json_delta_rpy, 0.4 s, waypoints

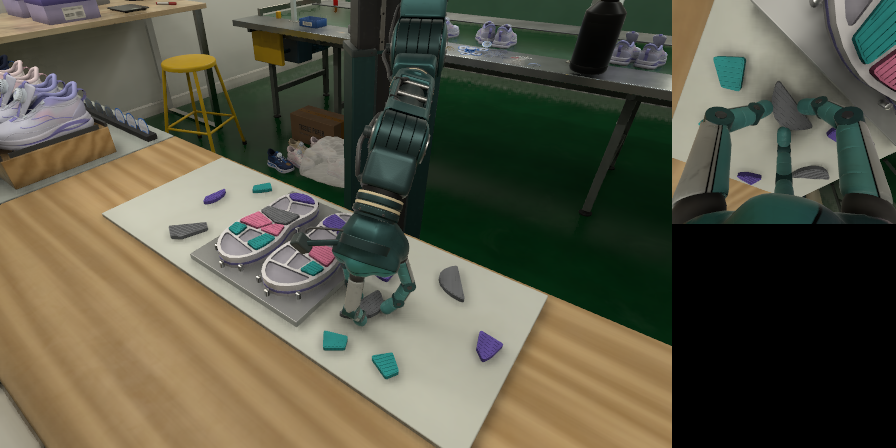R 529 -227 845, 0 0 -100, -77 64 0, 35, tips 0 -24 152, 24 14 152, -22 13 152. Base. Camera 934 -347 1300, -79 15 -59, 19 98 -1

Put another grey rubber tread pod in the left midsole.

{"arm": {"position": {"x": -31.1, "y": -40.6, "z": 48.0}, "rotation": {"roll": -0.1, "pitch": -0.2, "yaw": -16.4}, "grip": 0.14, "thumb": {"thumb_x": 0.0, "thumb_y": 4.4, "thumb_z": -1.5}, "index": {"index_x": -7.5, "index_y": -4.0, "index_z": -2.5}, "middle": {"middle_x": 6.2, "middle_y": -3.3, "middle_z": -2.7}}}
